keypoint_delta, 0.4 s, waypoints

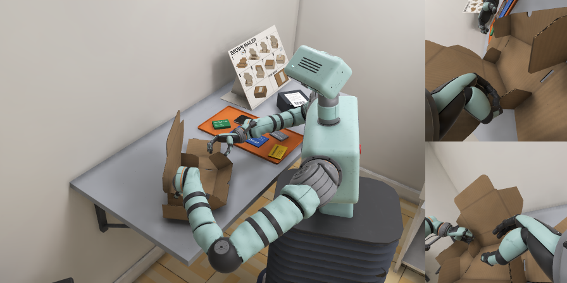R 27 988 1301, -27 19 -94, -96 -13 25, 44, tips 12 11 105, 17 67 105, 3 68 105. L -122 1031 1108, -34 94 5, 3 7 -100, 0, tips 12 -36 89, 16 -42 90, 6 -38 52. Base. Camera 1098, 0 59 81, 100 0 0

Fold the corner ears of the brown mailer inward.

R499502499503500499494499501t500500500i500500500m500500500 L499510500501501495501501504t505486492i503513491m500500501 B500500500
